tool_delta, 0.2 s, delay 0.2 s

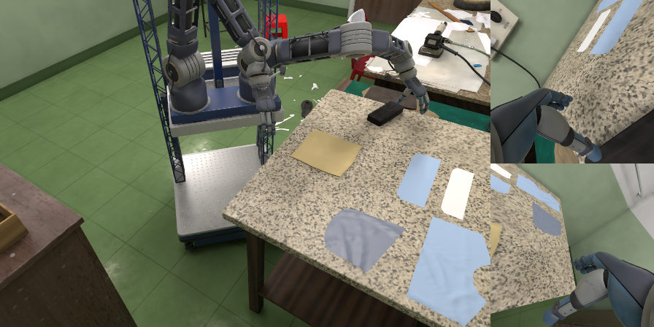R 53 642 883, 0 100 0, 20 0 -98, 81, tips 13 -10 103, 18 89 104, 3 90 105, -11 90 102. L 634 780 1163, 0 100 0, -71 0 70, 81, tips 13 10 103, 18 -89 104, 3 -89 105, -11 -90 102. Camera 1602, -2 68 74, 100 3 0

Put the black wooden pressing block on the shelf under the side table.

R500500500500500500500 L508519502501499503500t500499500i500501500m500501500r500501500
